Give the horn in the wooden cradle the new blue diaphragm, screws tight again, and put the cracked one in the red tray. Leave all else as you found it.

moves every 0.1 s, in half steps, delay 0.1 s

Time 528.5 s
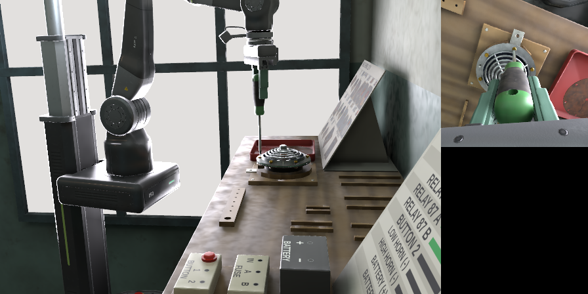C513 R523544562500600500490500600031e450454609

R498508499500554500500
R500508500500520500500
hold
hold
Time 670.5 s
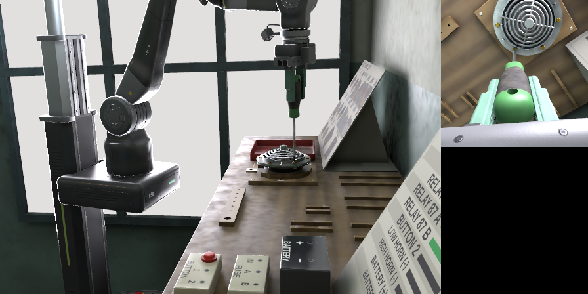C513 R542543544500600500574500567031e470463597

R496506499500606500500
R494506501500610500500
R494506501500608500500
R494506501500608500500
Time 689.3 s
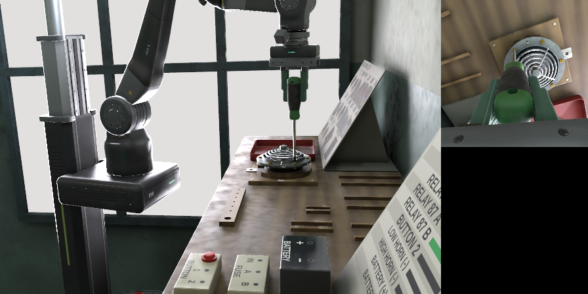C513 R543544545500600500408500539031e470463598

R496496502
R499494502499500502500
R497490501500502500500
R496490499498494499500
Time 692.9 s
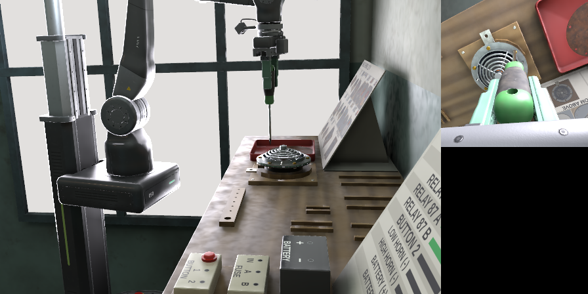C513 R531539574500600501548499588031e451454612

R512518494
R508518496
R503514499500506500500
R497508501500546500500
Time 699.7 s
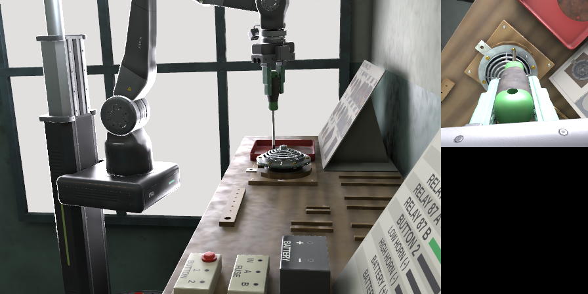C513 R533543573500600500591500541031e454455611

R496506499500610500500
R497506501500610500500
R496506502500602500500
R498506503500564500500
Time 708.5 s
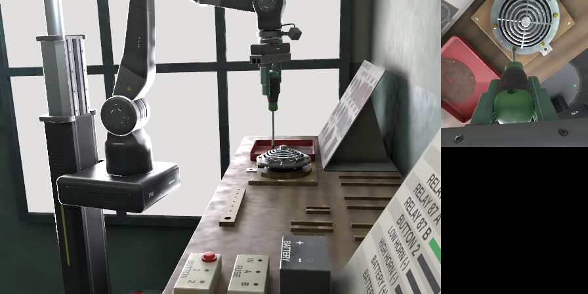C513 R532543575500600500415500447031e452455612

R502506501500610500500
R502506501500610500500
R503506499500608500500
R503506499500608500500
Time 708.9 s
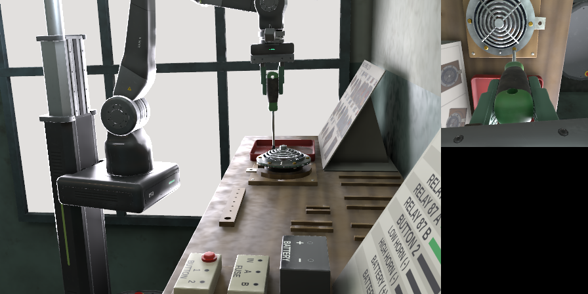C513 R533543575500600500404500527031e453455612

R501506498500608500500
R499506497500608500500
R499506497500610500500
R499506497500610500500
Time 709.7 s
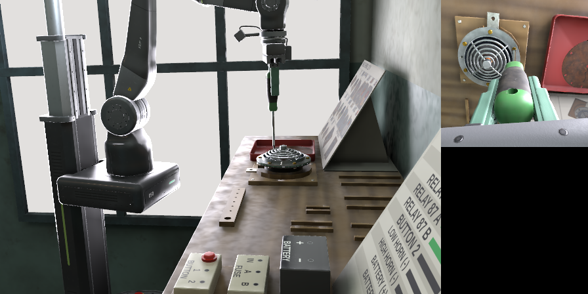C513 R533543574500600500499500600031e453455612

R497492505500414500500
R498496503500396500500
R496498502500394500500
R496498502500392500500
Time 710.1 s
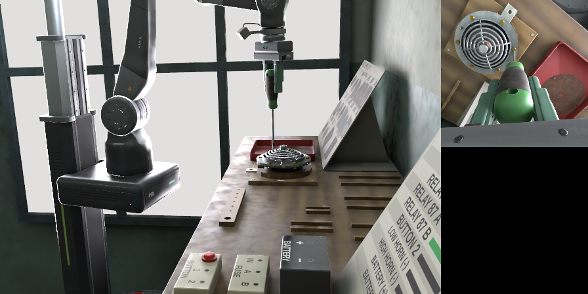C513 R533542575500600500433500574031e453455612

R495498504500392500500
R493498503500394500500
R494498501500394500500
R496500499500392500500
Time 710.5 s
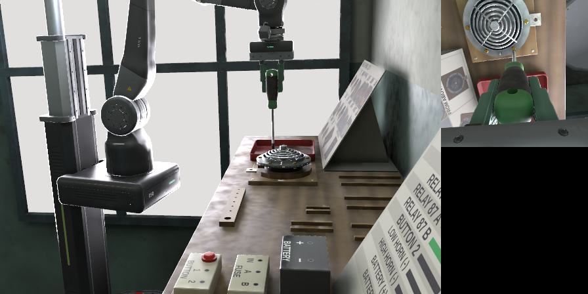C513 R532542575500600500400500501031e452455612

R496500499499392502500
R494498498499392502500
R494498498500392500500
R494498498500392500500
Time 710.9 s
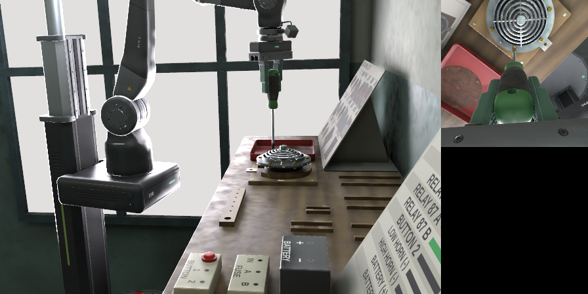C513 R532542575500600499432500426031e451455612

R497498498500394500500
R498500496499394502500
R498500496499392502500
R499500497500392500500
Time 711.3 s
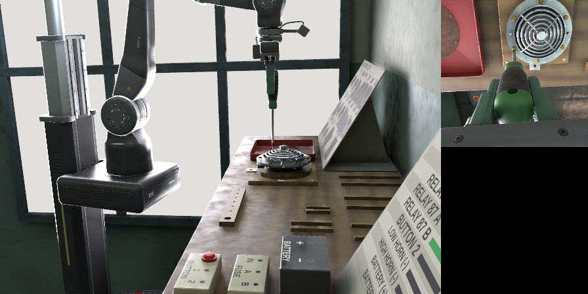C513 R531542574500600499508499400031e452455612

R499498497500392500500
R499498497500392500500
R501498496500392500500
R502498497500392500500
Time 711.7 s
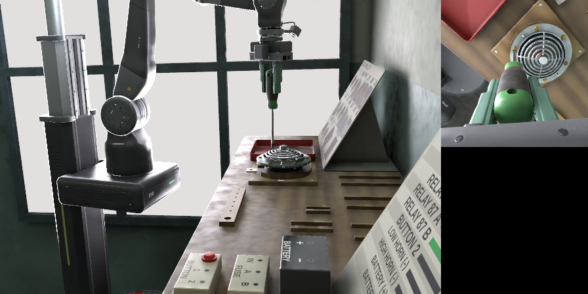C513 R531542573500600500579500439031e452455612

R503498499500394500500
R503498499500394500500
R503498499500392500500
R502498501500392500500
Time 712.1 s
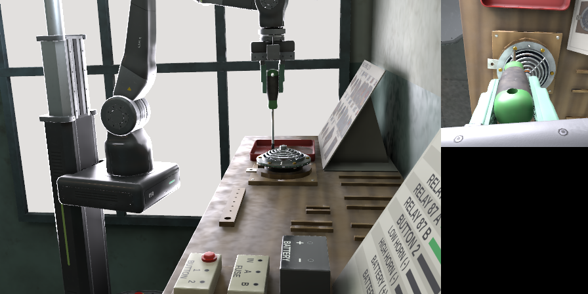C513 R532542573500600500599500517031e453455611

R501498503500392500500
R501498503501392498500
R499500504501400498500
R499508504500438500500
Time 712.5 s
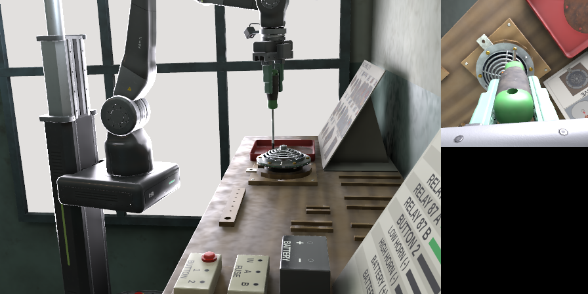C513 R533542573500600500556500583031e453455612

R498514503500486500500
R497512498500544500500
R495506497500588500500
R497508498500606500500
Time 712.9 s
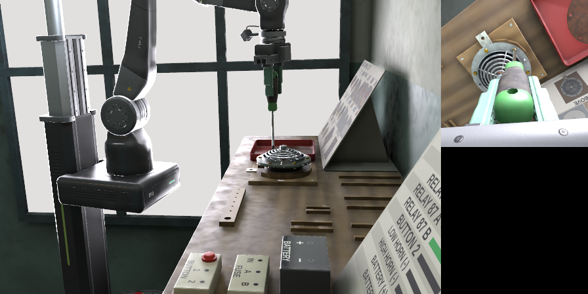C513 R532543573501600501575499567031e454455611

R496506499499608502500
R496506499499610502500
R494506498499610502500
R493506500499610502500
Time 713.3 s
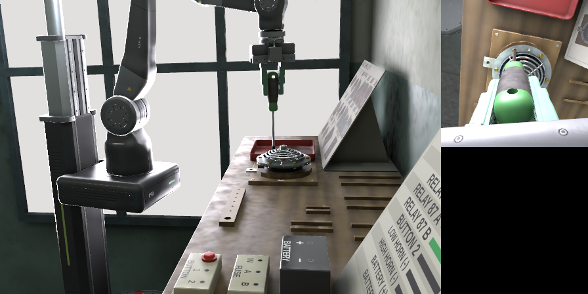C513 R532543573501600500600499490031e453455611

R494506501499602502500
R494506501499564502500
hold
hold
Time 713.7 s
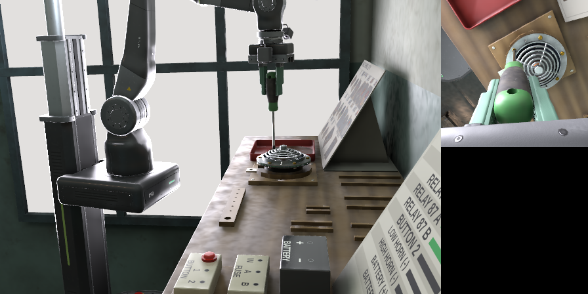C513 R532543574502600500584499445031e452455612

hold
R494506501501548503500
R494506501501594503500
R493506503501608503500
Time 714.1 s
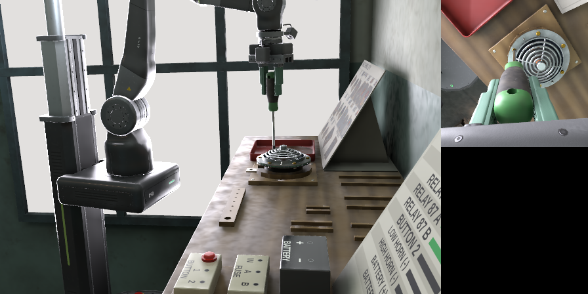C513 R531543574502600500560499420031e452455612

R495506504501610503500
R497506505501610503500
R498506503502608504500
R498506503502610504500
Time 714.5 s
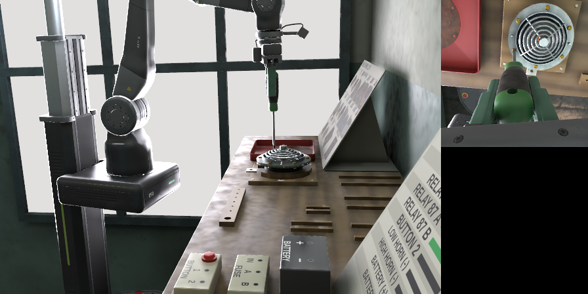C513 R532543574501600499482499402031e452455612

R497506505502610501500
R498506506502610501500
R501506503503610502500
R502506501503610502500
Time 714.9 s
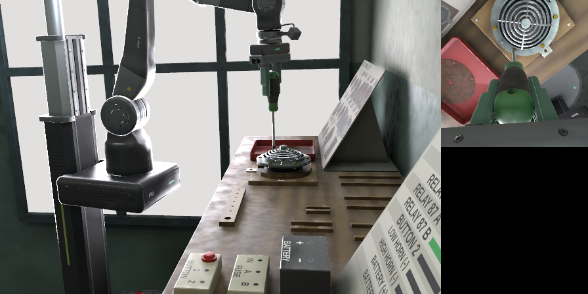C513 R532543575501600499415500447031e452455612

R501506503502610501500
R502506504502610501500
R502506501503610499500
R502506501503610499500
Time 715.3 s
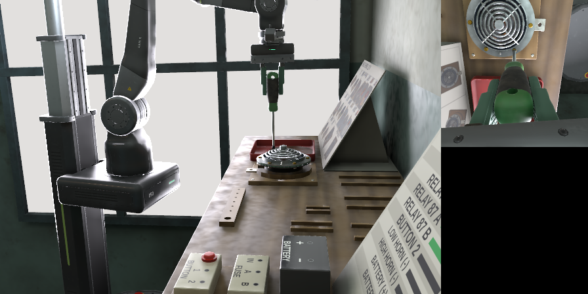C513 R533543575500600499404500527031e453455612

R502506501503608499500
R500506500501608498500
R501506498501610498500
R499506497501610498500
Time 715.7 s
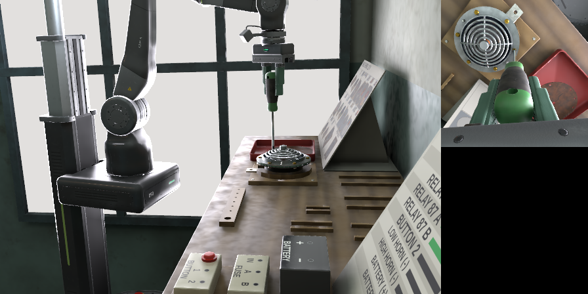C513 R533543574500600499454501589031e454455612

R501506496501602498500
R499506497501564498500
R500506500500524500500
hold
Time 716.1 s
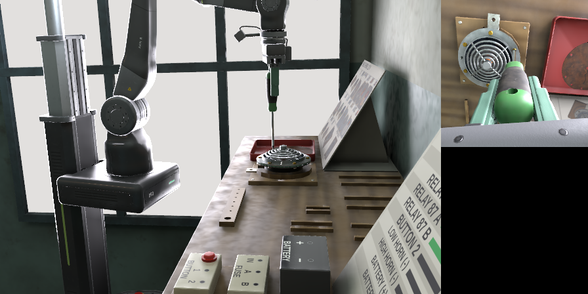C513 R533543574500600500501500600031e454455612

hold
R500496500
R500488500501494498500
R499486502501454498500
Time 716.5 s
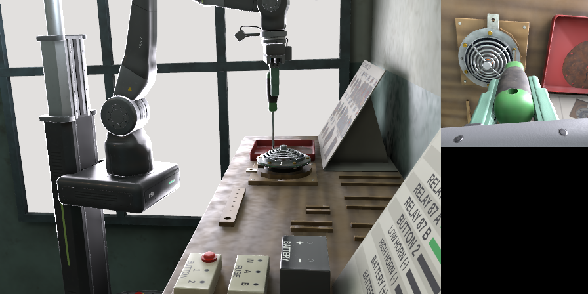C513 R533543574500600500499500600031e454455612

R496490502500410500500
R495494504500392500500
R497496505500390500500
R495496504500390500500
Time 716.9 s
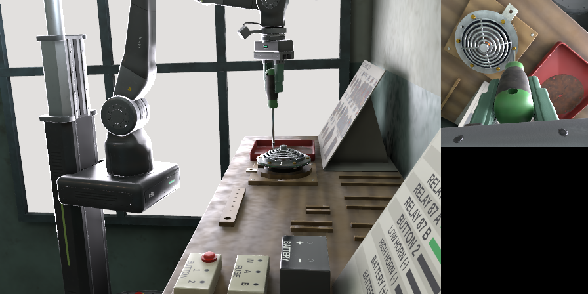C513 R533541575500600500431500572031e453455612

R495496504500388500500
R493496503500388500500
R493494503500390500500
R494494501500390500500
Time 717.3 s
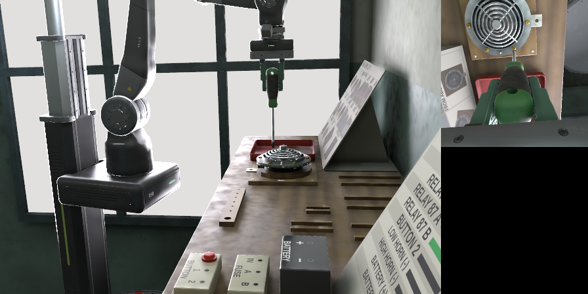C513 R532541575500600500400500495031e452455612

R496496499500388500500
R495496497500388500500
R495496497500390500500
R498496496499390502500
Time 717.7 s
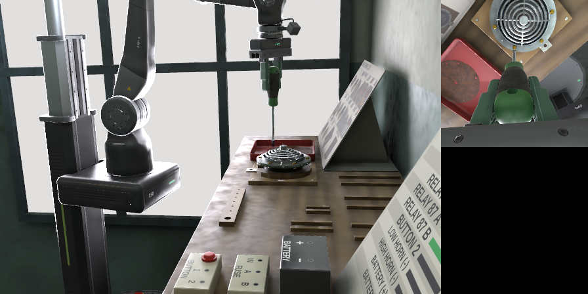C513 R532540575500600500438500421031e451454612

R501496496499388502500
R503496499500388500500
R502496501500396500500
R500498500498436499500
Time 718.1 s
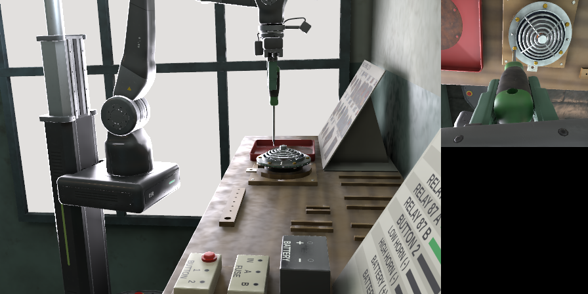C513 R532539574500600500517500401031e452455612

hold
hold
R499498502500500500500
R499500502
R497508501
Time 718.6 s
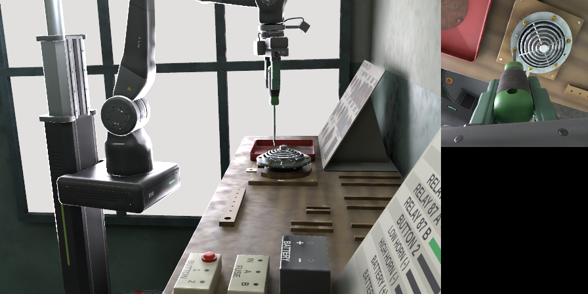C513 R532540574500600499526499403031e452455612

R496514499501504498500
R496514499
R497512501
R497510501
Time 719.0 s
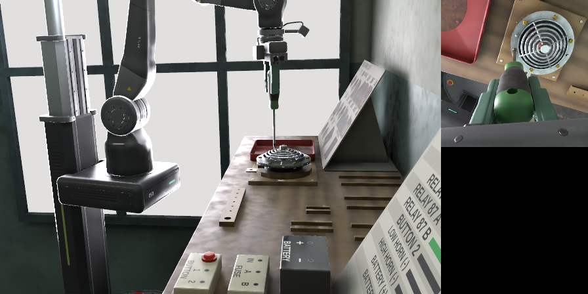C513 R532543574501600500524499403031e452455612

R498506499
R498502499
hold
R499502502499500502500
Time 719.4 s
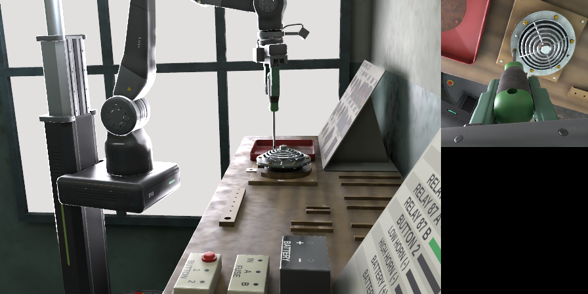C513 R532543574501600500524500403031e453455612

hold
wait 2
R497500501
R496500499
hold
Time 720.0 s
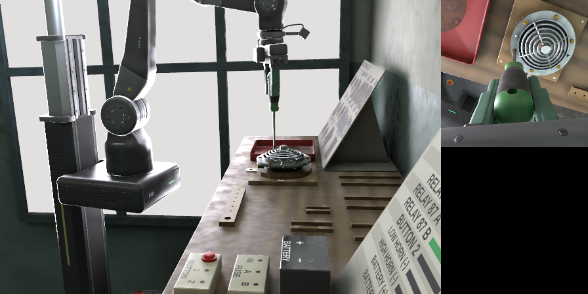C513 R532543574501600500525500403031e453455612

R494500498
R491500499
R491500499
R496500499499494502500
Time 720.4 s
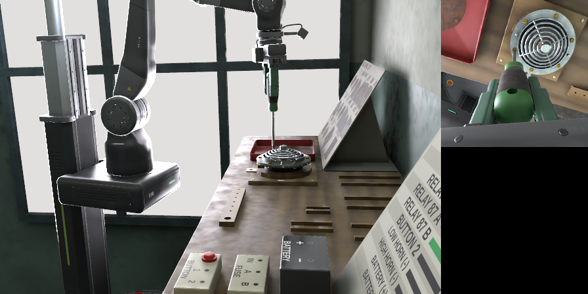C513 R531544574501600500524500403031e452455612

R500500500499488502500
R502500501
R503500502
R503498502
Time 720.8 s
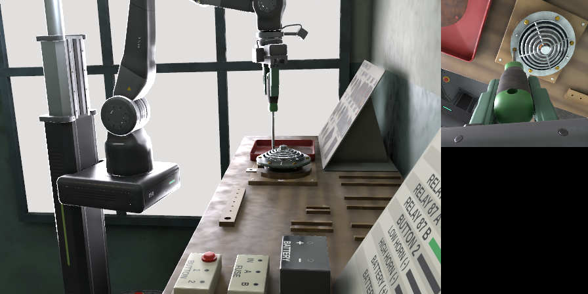C513 R532544574500600500530499404031e453455612

R503498502500502500500
R500496500501512498500
R496496499501520498500
R494498501501516498500
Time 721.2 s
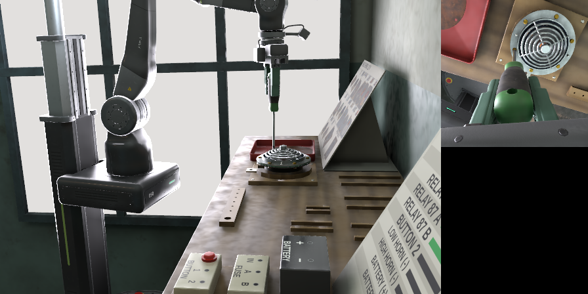C513 R532543574500600500522500402031e453455612

R494498501
R493498500
R494500498500498500500
R500502500500494500500
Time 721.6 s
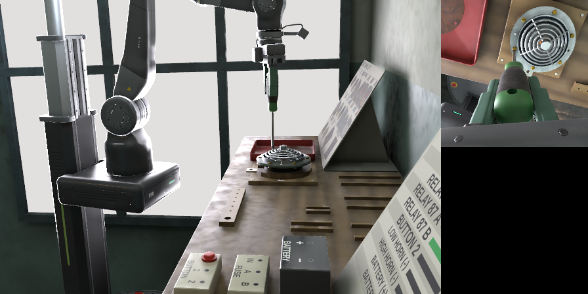C513 R531543574500600500519500402031e452455612

R502502501500490500500
R503502502498492499500
R502502501
hold
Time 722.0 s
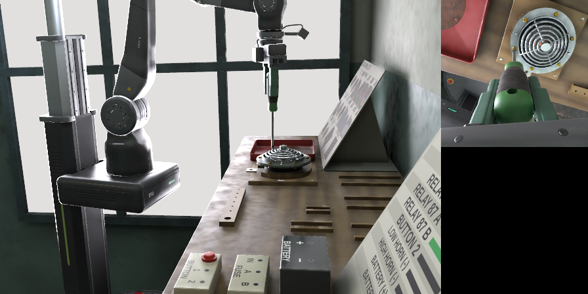C513 R531543574499600500524500403031e453455612

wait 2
R503504502
R506504502501506498500
R506504502499544497500
R506504502499584497500
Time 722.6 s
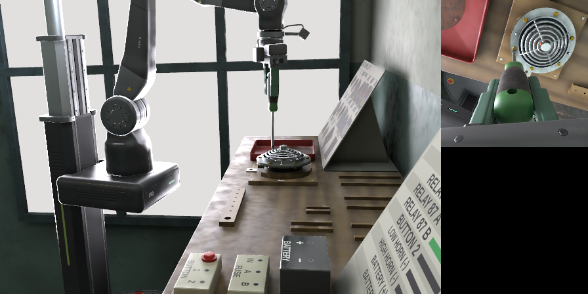C513 R532543574498600500518500402031e454455612

R506506502499600497500
R506506499498604496500
R504506498498606496500
R502506497498606496500
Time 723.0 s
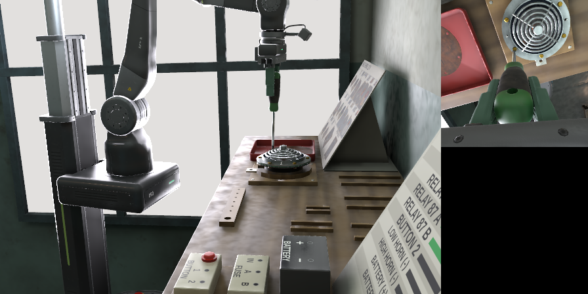C513 R532544575498600500445499416031e454455612

R502506497497606498500
R501506498497604498500
R501506498497604498500
R501506498496606499500
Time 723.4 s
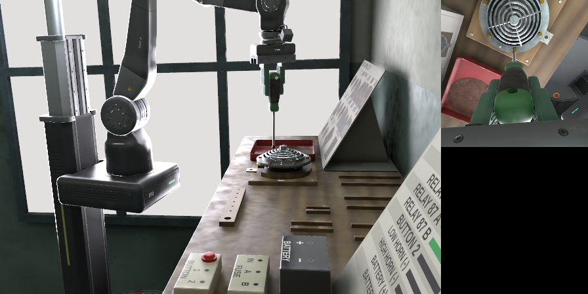C513 R533544574500600501402500481031e454455612

R501506498497606501500
R499506497497606501500
R498508496497606501500
R498508496499604502500
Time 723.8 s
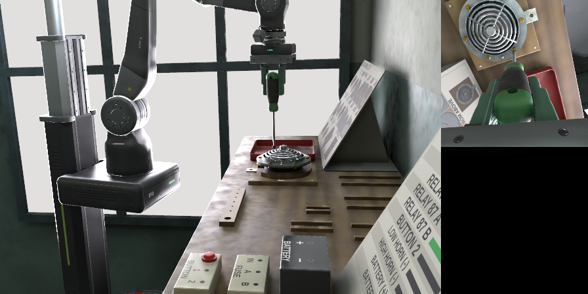C513 R533544574500600501418500558031e454455612

R497510498499604502500
R497510498499598502500
R496510499499562502500
hold
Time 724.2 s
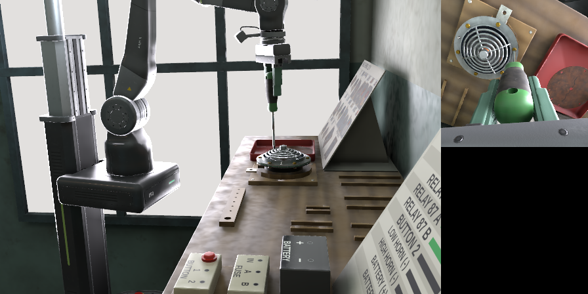C513 R533544574501600501477500597031e453455612

hold
hold
R497498501
R497490501499494504500
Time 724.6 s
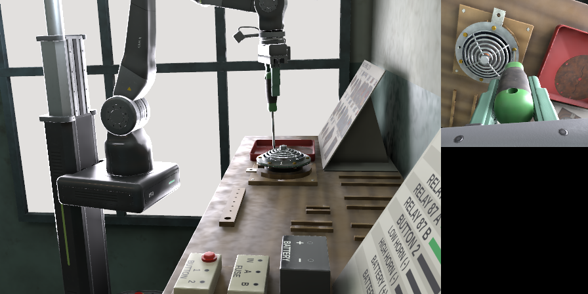C513 R533543574501600500481500598031e453455612

R499486502499452502500
R499490502500408500500
R499494502500390500500
R500496500500388500500
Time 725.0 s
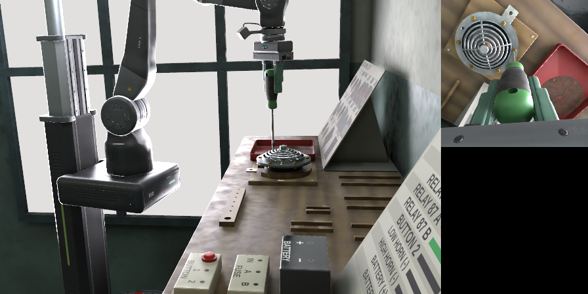C513 R533542574499600500430500571031e453455612

R497496501500386500500
R497498501500386500500
R497496501500386500500
R497496501500386500500
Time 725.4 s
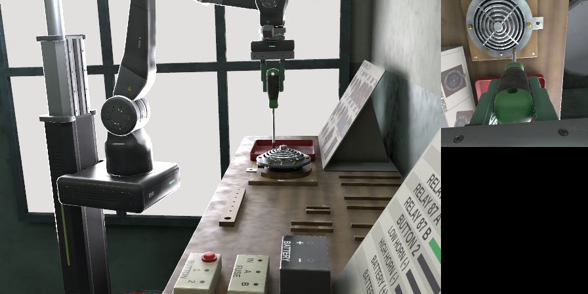C513 R533541574500600499400500492031e453455612

R497496501500386500500
R497496501500386500500
R497496501500386500500
R497496501500386500500
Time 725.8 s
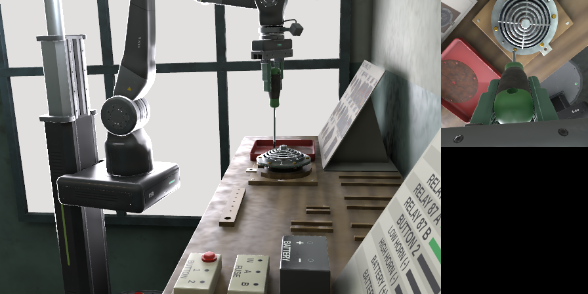C513 R533541574500600500443500418031e452455612

R497496501500386500500
R498496499500386500500
R500496500499386502500
R499496502499386502500
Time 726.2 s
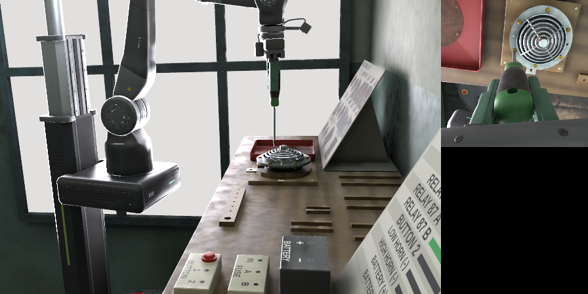C513 R533540574500600500526500404031e452455612

R501496503500386500500
R501496503501386498500
R499498504500386500500
R497496505498394499500
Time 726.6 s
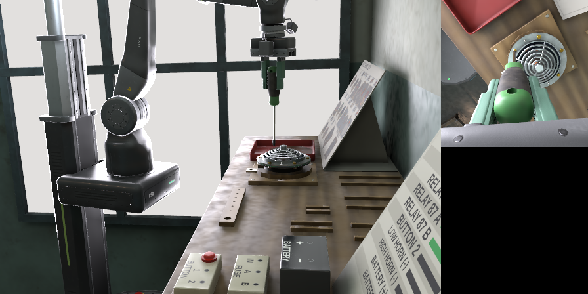C513 R533540575500600500591500459031e452455612

R498496503500436500500
R497498501500478500500
hold
hold
